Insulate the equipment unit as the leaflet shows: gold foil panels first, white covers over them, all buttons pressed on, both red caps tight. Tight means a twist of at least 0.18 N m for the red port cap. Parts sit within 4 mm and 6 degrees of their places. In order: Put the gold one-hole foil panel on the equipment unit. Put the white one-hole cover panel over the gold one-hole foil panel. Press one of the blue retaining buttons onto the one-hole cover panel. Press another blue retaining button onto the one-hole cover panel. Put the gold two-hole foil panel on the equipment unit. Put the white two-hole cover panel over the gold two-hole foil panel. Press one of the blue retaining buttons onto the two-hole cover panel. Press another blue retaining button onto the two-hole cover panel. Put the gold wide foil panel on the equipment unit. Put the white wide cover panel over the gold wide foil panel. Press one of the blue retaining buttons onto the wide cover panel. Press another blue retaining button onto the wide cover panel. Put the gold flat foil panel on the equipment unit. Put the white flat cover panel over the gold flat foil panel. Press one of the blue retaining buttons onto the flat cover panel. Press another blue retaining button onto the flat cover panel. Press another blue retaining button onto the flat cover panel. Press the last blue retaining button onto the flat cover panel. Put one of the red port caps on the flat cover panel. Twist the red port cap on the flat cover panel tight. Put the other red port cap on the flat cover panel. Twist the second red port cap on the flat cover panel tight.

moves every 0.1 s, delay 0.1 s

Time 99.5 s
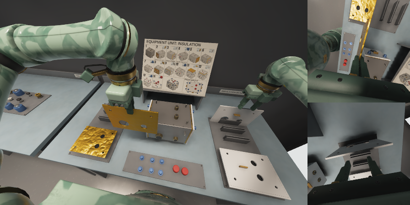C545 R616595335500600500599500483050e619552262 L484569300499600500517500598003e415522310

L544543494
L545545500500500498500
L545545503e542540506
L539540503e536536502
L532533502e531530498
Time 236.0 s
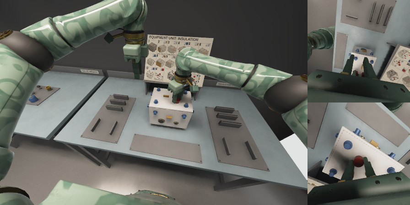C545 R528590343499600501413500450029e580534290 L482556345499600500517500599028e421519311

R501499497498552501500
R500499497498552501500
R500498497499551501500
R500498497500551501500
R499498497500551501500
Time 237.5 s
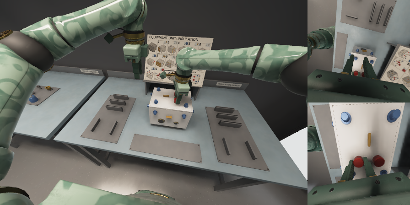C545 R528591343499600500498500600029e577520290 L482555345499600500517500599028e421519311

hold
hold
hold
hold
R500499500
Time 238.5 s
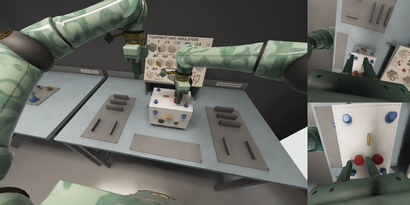C545 R528587342499600500498500600042e577518289 L482555345499600500517500599028e421519311

R517460484500472500500
R522464476500466500500
R525474470500467500500
R525484470500472500500
R518492479499481499500
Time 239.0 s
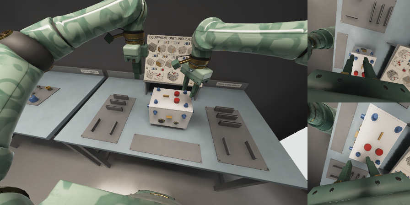C545 R537569333499600501451498587042e591510282 L482555345499600500517500599028e421519311

R510496489499490499500
R503499495
hold
hold
hold
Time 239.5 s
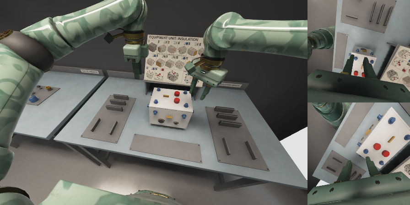C545 R543567327499600500436499576042e598510278 L482555345499600500517500599028e421519311

R500499500
hold
hold
hold
hold
hold
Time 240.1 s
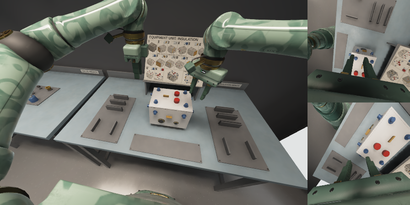C545 R543567327499600500436499577042e598509278 L482555345499600500517500599028e421519311

hold
hold
hold
hold
hold
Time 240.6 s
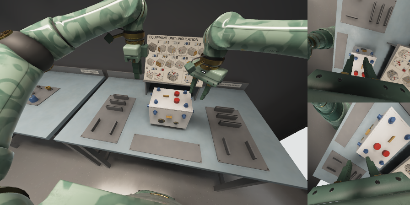C545 R543567327499600500436499577042e598509278 L482555345499600500517500599028e421519311

done
